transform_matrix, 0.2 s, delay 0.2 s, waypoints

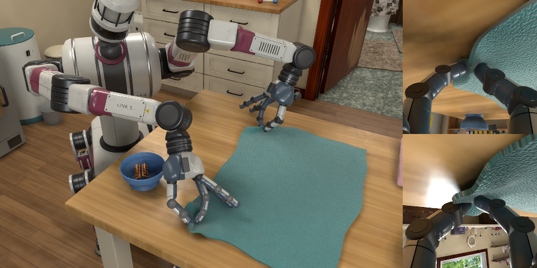R 890 106 19, 67 -1 -74, 3 100 1, 2, tips 0 -7 146, 23 102 130, 0 12 148, -23 103 129. L 574 424 19, 11 -45 -89, 97 23 1, 7, tips 0 14 145, 23 -100 132, 0 -11 147, -23 -103 129. Camera 1471 -35 643, -80 23 -56, 27 96 0
right matrix: -0.741 0.033 0.671 0.890 0.035 0.999 -0.011 0.106 -0.671 0.015 -0.741 0.019; gripper: 0.002; thumb: 0.000 -0.007 0.146; index: 0.023 0.102 0.130; middle: 0.000 0.012 0.148; ring: -0.023 0.103 0.129
left matrix: -0.196 0.974 0.113 0.574 0.866 0.226 -0.447 0.424 -0.461 0.010 -0.887 0.019; gripper: 0.007; thumb: 0.000 0.014 0.145; index: 0.023 -0.100 0.132; middle: 0.000 -0.011 0.147; ring: -0.023 -0.103 0.129

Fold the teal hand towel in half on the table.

right matrix: -0.758 0.074 0.648 0.881 0.103 0.995 0.007 0.105 -0.644 0.072 -0.762 0.051; gripper: 0.000; thumb: 0.000 0.021 0.127; index: 0.023 0.096 0.135; middle: 0.000 -0.033 0.116; ring: -0.023 0.095 0.135
left matrix: -0.198 0.974 0.106 0.571 0.865 0.225 -0.448 0.425 -0.461 0.003 -0.887 0.051; gripper: 0.000; thumb: 0.000 -0.016 0.129; index: 0.023 -0.092 0.138; middle: 0.000 0.030 0.118; ring: -0.023 -0.094 0.136
